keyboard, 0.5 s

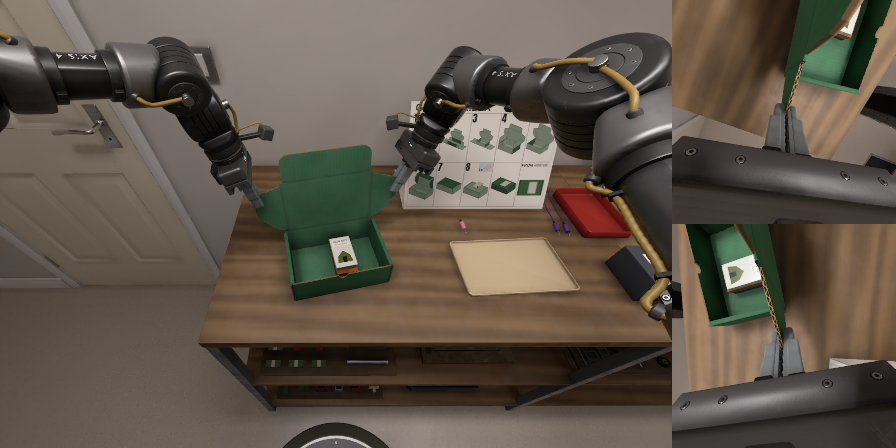R 143 463 531, -39 90 -17, -21 9 97, 2. L -175 447 462, 25 97 -3, 22 -8 -97, 2. Base. Head 0 49. Camera 627, 0 75 66, 100 0 0

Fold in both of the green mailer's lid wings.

R> d1 r2 s20 e18 l2 x2 L> d7 r2 s15 k1 q18 j1 x1
